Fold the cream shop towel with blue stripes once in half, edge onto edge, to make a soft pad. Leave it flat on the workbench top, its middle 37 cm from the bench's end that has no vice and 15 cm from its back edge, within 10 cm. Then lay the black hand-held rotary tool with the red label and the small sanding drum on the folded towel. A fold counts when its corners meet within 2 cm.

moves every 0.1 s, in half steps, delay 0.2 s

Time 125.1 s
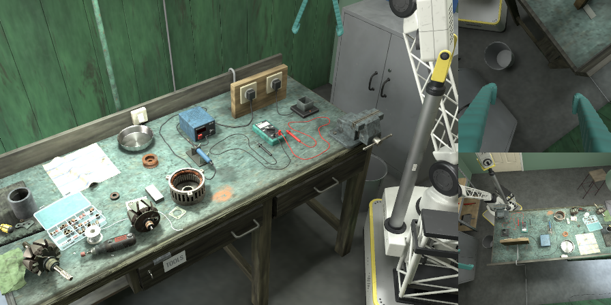C540 R605754791500600500402500519190e670668682

hold
R500496500
R500484500e500486500
R500470500e500468500
R502456499e500456500
R502450501e500456500
R500446500e499458502
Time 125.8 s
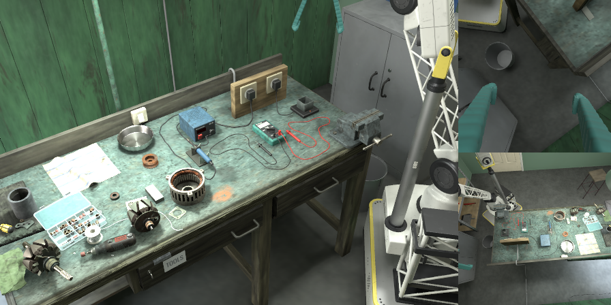C540 R605747791500600500402500519190e670662682

R500450500e499458502
R500458500e500458500
R500460500e500458500
R500458500e500458500
R500458500e501456498
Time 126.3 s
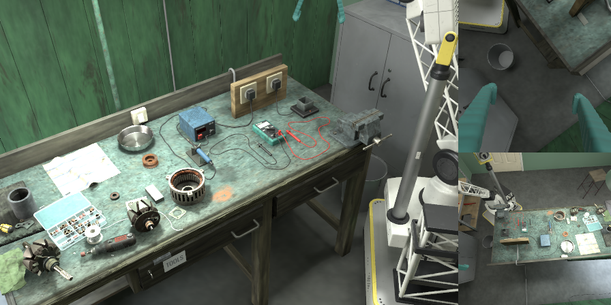C540 R605736791500600500402500519190e670651682

R502456501e501456498
R502456499e501456498
R501460498e501456498
R500468500e501456498
R500482500e501470498
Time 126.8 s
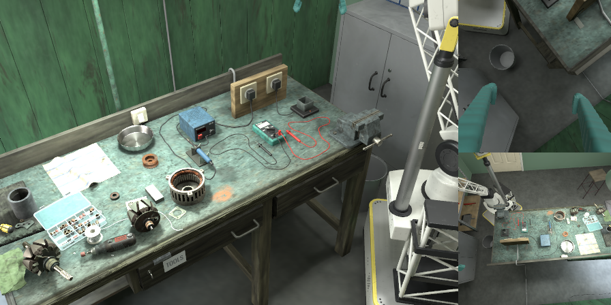C540 R605724791500600500402500519190e670640682

hold
R500500500
hold
hold
R497498495500500500460
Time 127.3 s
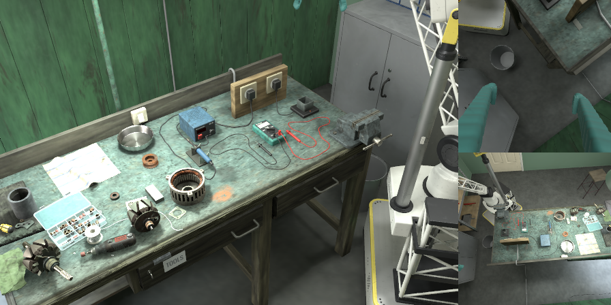C540 R605723791500600500402500519190e670636682

R479502478498504501460
R457506455497506503460
R435508434495510505500
R425508421492512508460
R419510417492512508460
R418510415491512510460
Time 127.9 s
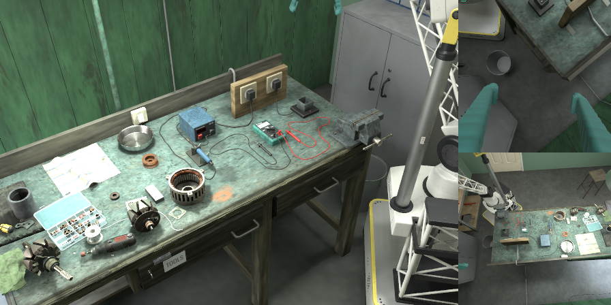C540 R593724778498600496403499526171e667634676

R417510417491512510460
R419512417491512510460
R416512414491512510460
R420510415489512509460
R419510417489512509460
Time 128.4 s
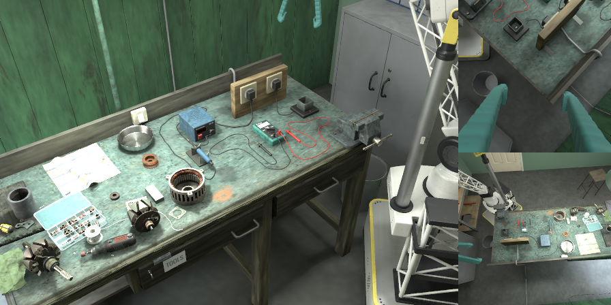C540 R573727758492599492407495536131e663631667

R419512417491512510460
R418510415490512512460
R417510417490512512460
R417512419489512509460
R418512415489512509460
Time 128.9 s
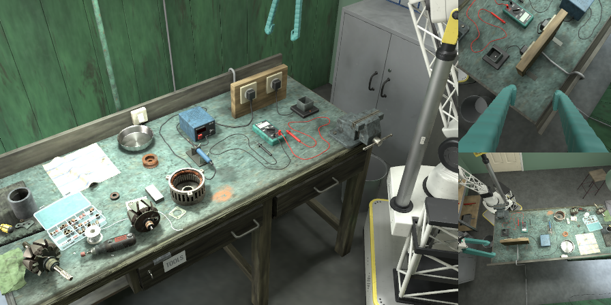C540 R549731734483598486412492547081e659629659

R419512417491512510460
R420508415491512510467
R417510417491512510500
R417510417490512512500
R419510417490512512500
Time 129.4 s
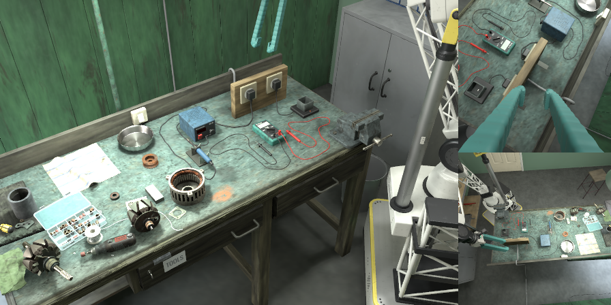C540 R530734714477596481418491556041e653629651

R419512417490512512500
R417514417491512510500
R419516419491514510500
R417516419491514510500
R419520417491512510500
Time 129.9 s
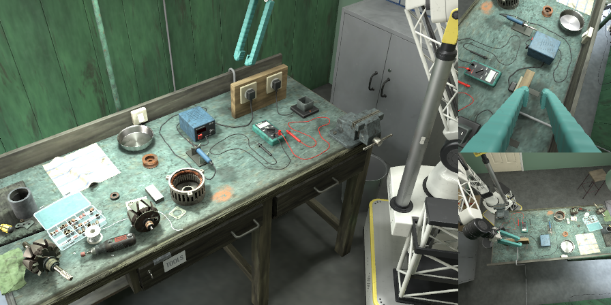C540 R508738692469592478425490566030e648629644

R419522417490512512500
R421524420490512512500
R421524420491512510500
R418528421491512510500
R418530421490514512500
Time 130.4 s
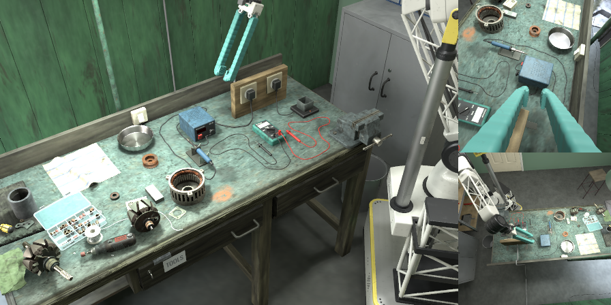C540 R485744668459588476435491575030e641630637

R420532422490514512500
R421532420491512510500
R420534422491512510500
R421534420491512510500
R423536420491512510500
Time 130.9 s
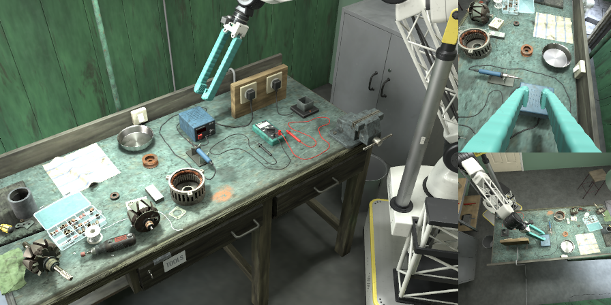C540 R466752649452584475443492582030e632634630

R422534422493514510500
R420534422493514510500
R421534420490512512500
R420536422490512512500
R420534423491512510500
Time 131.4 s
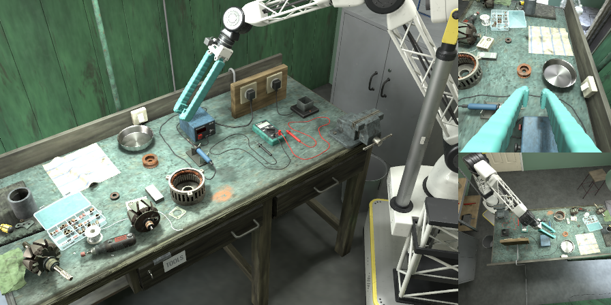C540 R443763625443578475455496589030e621639622

R420534422491512510500
R425532427493512510500
R432528433493512510500
R447522446493510509500
R461516462496506507500
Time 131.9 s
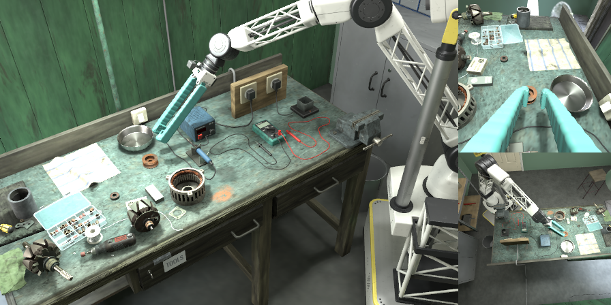C540 R425771607437574476464499593030e609647614

R479506480
hold
hold
hold
hold
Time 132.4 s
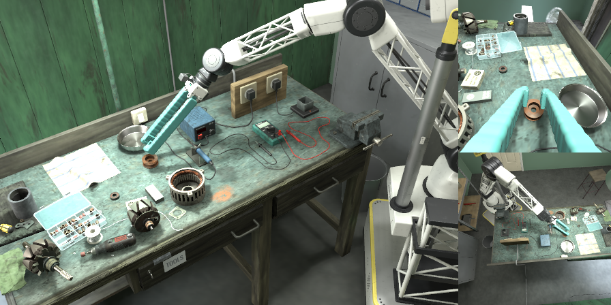C540 R418774600433571477467500595030e606649611

R490502497
R481504495
R468510489
R458510486
R447516481
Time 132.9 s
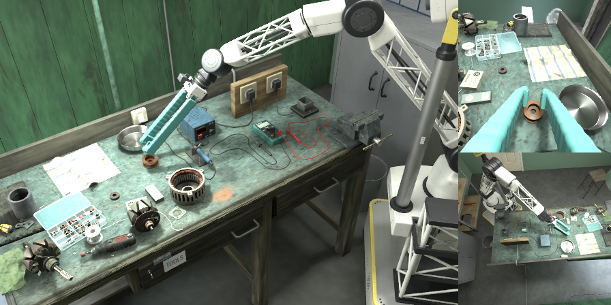C540 R415775600433571477467500594030e603652611

R438520478
R428522476
R422522476
R424522476
R432522477
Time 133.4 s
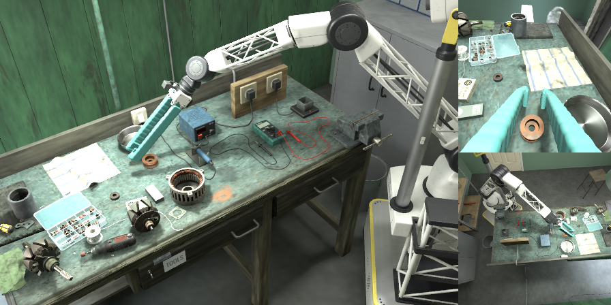C540 R397781594434572477467500594030e589666608

R448524479
R463530485
R479532492
R488530497
R494522498
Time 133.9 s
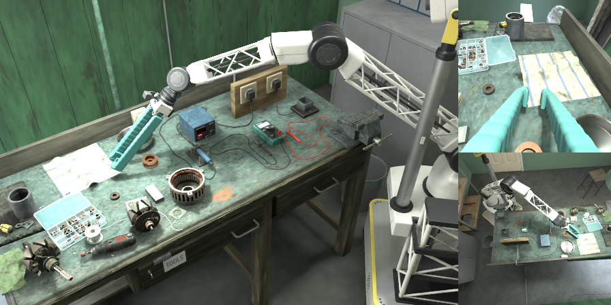C540 R385787590434572477467500594030e578679606

R496518499
R498510499
hold
hold
hold
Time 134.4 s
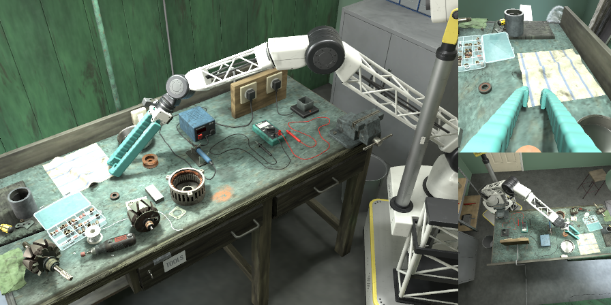C540 R383792589433571477467499595030e577680606

R500510500498500499490
R500512500498500499490
R500512500498500499490
R501512498499500498490
R501512496499500498490
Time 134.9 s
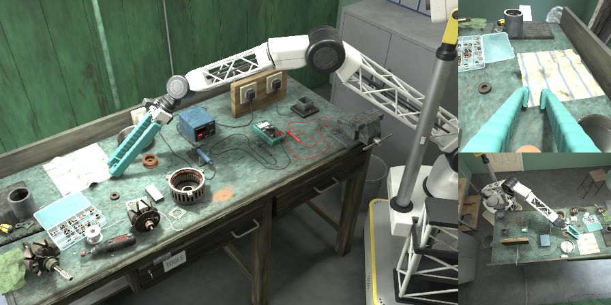C540 R383792590432570478468499595023e577680606

R502512494498500499490
R501512496498500499490
R503512497499500498493
R501512496499500498495
R504510495
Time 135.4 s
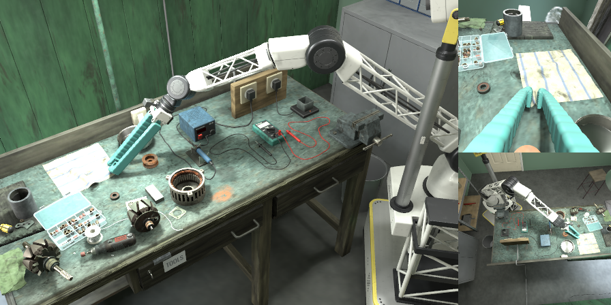C540 R383792590432570478468498595003e577680606

R510504494496500499495
R516498496
R527494499
R539490501
R549490501
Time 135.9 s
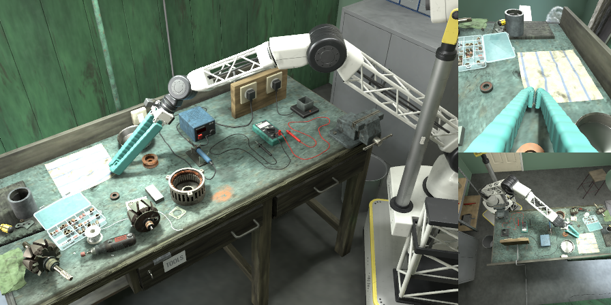C540 R386791589432570477468500595001e580677606

R556494501
R551500504501498496500
R546498500
R532500497
R523500498
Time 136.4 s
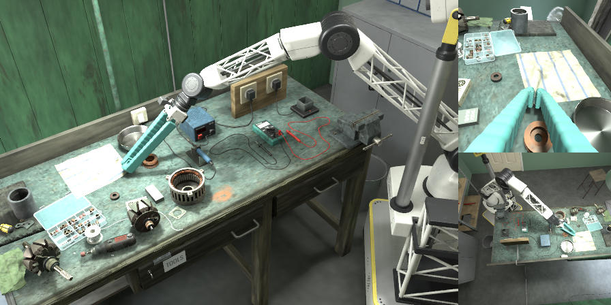C540 R400790590432570477468500595001e588666606

R513500499
R504500501
hold
hold
hold
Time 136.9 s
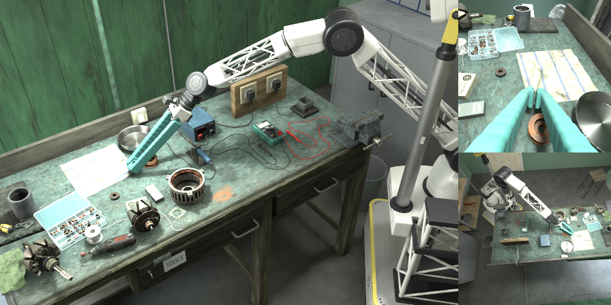C540 R402790590433571477467500595001e590664606

hold
hold
R502498499
hold
hold
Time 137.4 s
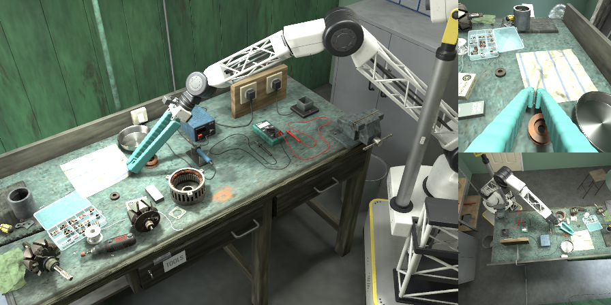C540 R402790590433571477467500595001e590664606

hold
hold
hold
R500498500
hold
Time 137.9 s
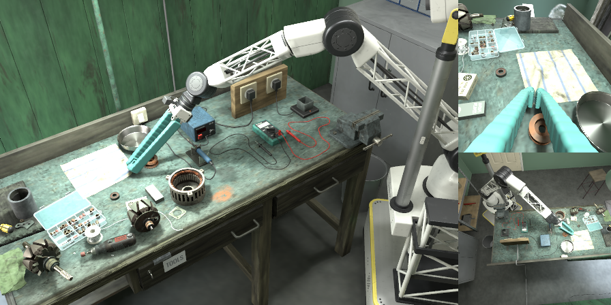C540 R402790590433571477467500595001e590664606

hold
hold
hold
hold
hold
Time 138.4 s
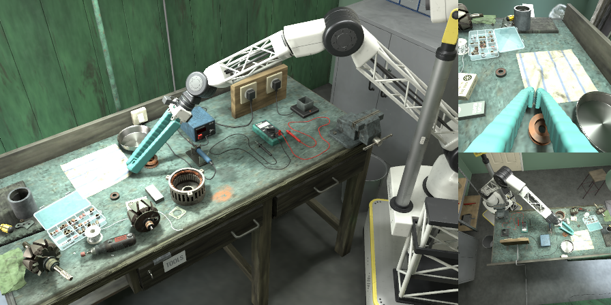C540 R402790589433571477467500595001e590664606

hold
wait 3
R500498500
R498492501501500498500
R493484509502502494500
R488476513503502488500
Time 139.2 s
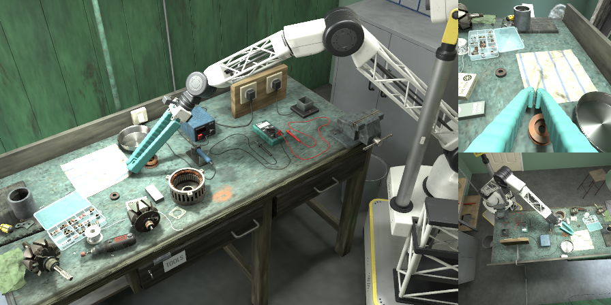C540 R401790590433571477468500595001e590664606

R484472518504504487500
R478466527504504487500
R471458536505504489500
R464458546
R456462552501502498500
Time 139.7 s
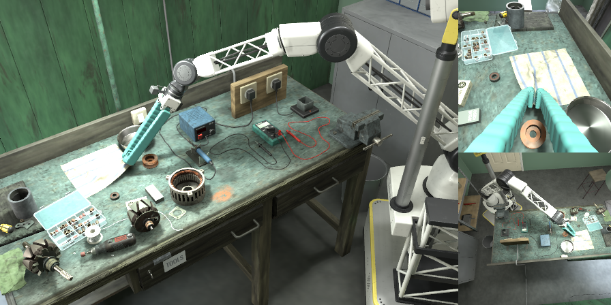C540 R397781596442579482470500595001e584672607

R452472559
R447494562
R448514560
R454526554
R461534543
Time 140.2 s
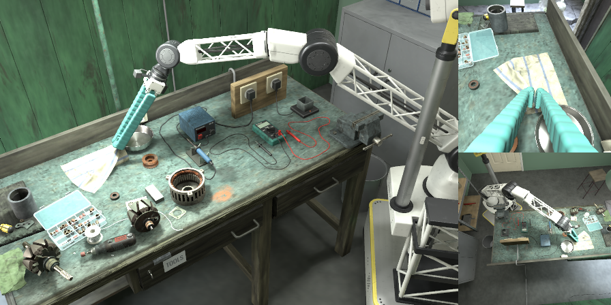C540 R383778612444581482471501596001e571690615

R469536537
R478532527
R482526520
R489518516501500502500
R494512513
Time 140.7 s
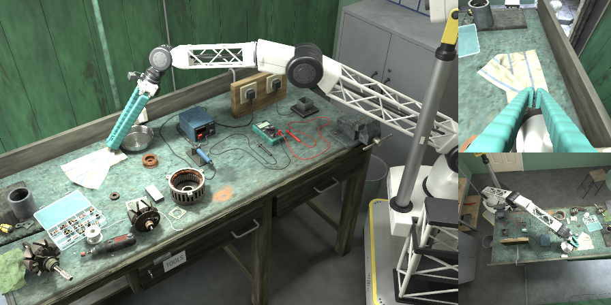C540 R376788621443580482471501596001e564703621

hold
hold
R502496499
hold
hold
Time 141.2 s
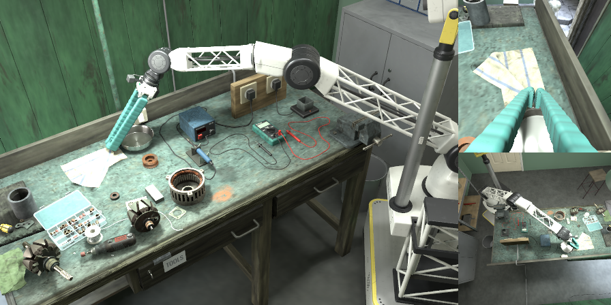C540 R375788622442580482471500596001e565703621

R502502501
hold
hold
hold
hold
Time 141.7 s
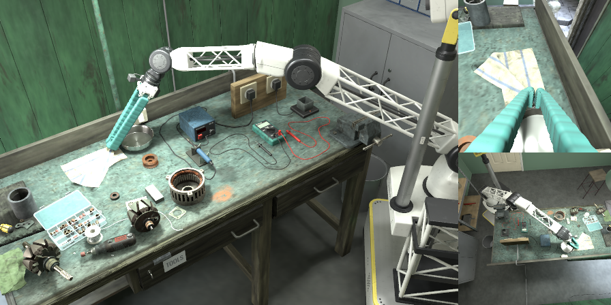C540 R376788622443580482471500596001e564705621

hold
hold
R500498500
hold
hold
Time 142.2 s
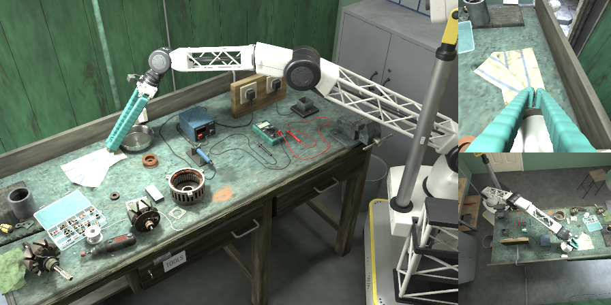C540 R375789622442580482471500596001e564705621

hold
hold
hold
R502498501
hold
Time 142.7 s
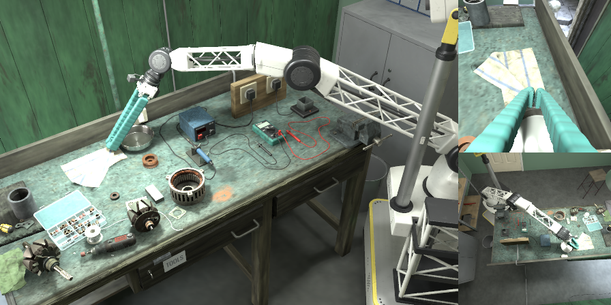C540 R375789622442580482471500596001e564705621

hold
hold
hold
hold
R502498501500500500529
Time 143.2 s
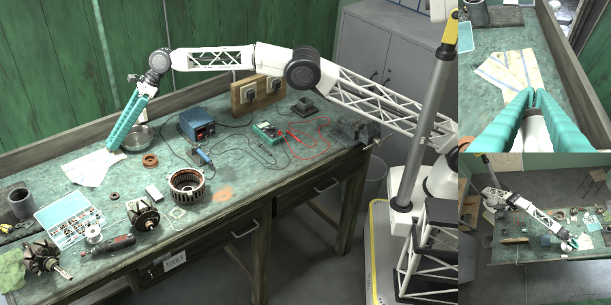C540 R375789622443580482471500596001e564705621

hold
hold
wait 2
R500498500
hold
hold
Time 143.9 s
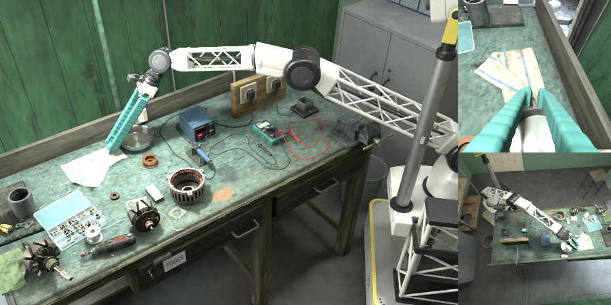C540 R375788622443580482471500596024e563705621

hold
R502488499499500502500
R502478499
R502462494499500504500
R500454485498500506500
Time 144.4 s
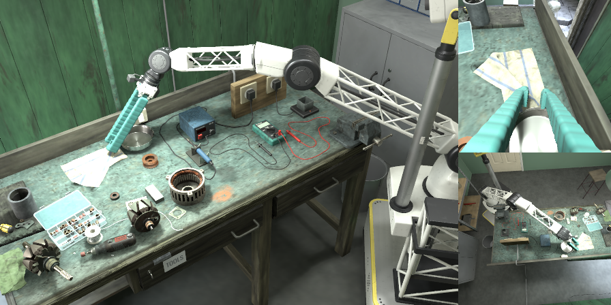C540 R375787622442580482471500596030e564704621

R499458466497498510500
R497470445497496512500
R496480426496494513500
R493492413496494515500
R488498409494494515500
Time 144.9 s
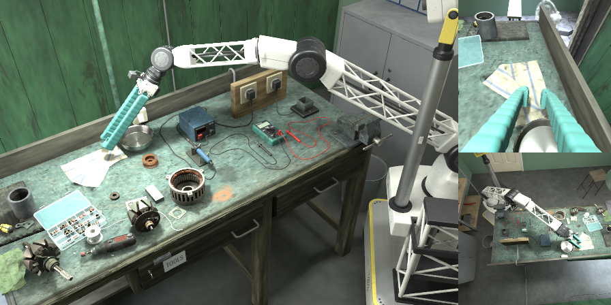C540 R373779609435573478468500595030e570693617

R484504408494494515500
R480508407494492515500
R487500407494492515500
R492502417494494513500
R494518426495496509500
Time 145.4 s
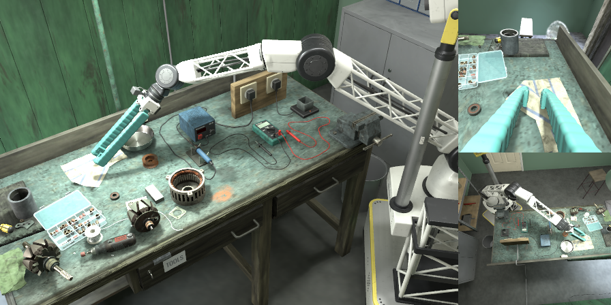C540 R369779585428563471463500593030e572687608

R493534444
R490546460
R496540476
R498530491
R502524499
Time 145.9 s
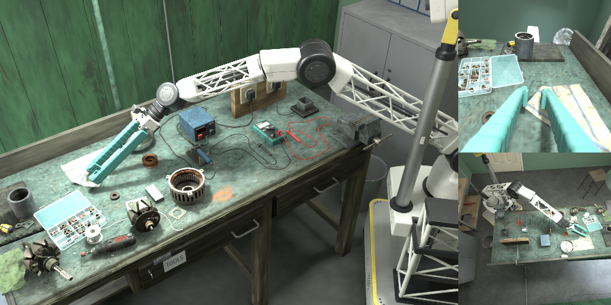C540 R368788573426560469462500592030e570690602

R502522501
R502514501
hold
hold
hold
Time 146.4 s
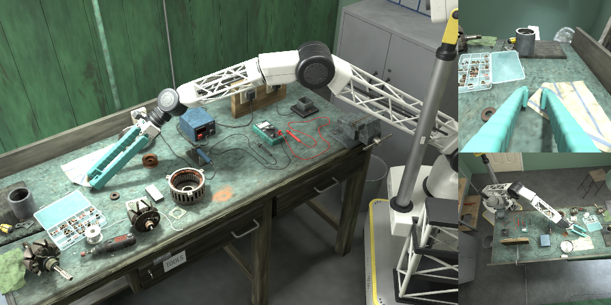C540 R368791573426560469461499592030e569691602

hold
R500506500498500499490
R500504500498500499490
R500504500500500500490
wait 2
R501504498499500498490
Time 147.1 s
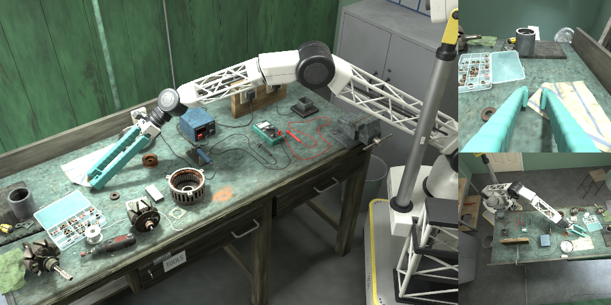C540 R368791573426560470461499592027e569691602

R501504498499498498490
R501504498498498499492
R500504500498500499495
hold
R499498504500500500495
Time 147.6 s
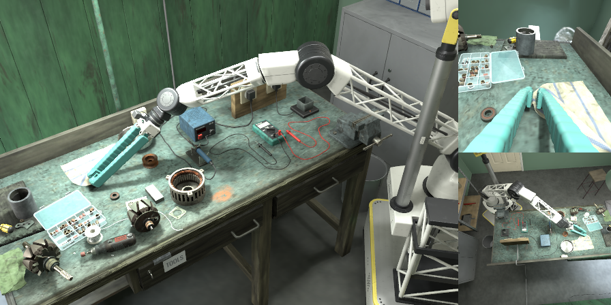C540 R368791573426560469461500592002e569692602

R497490512
R494480521
R490472528
R485470537499502502500
R477474545499504504500
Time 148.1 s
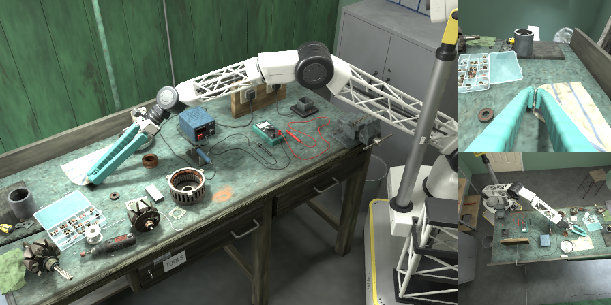C540 R366788577426560469461500592001e569693604

R470480554498506506500
R463488556498508508500
R454494552497510510500
R448502544497512512500
R443508534496512513500
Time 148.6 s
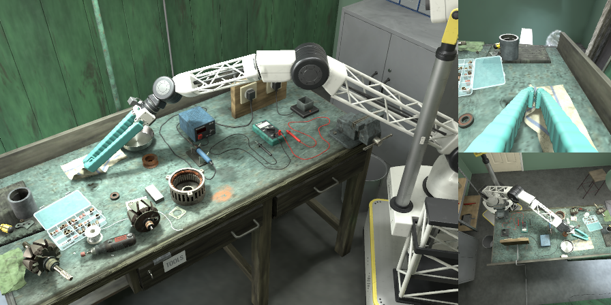C540 R359784589424558471465500594001e565699610

R441508525496512513500
R444508515499512512500
R448508508499510512500
R454506502499508510500
R461502499498506508500
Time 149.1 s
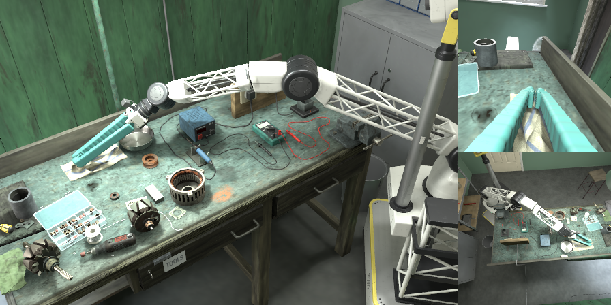C540 R345787597417551477474500596001e559713610

R472498496498504506500
R484496498
R497490497499502504500
hold
hold
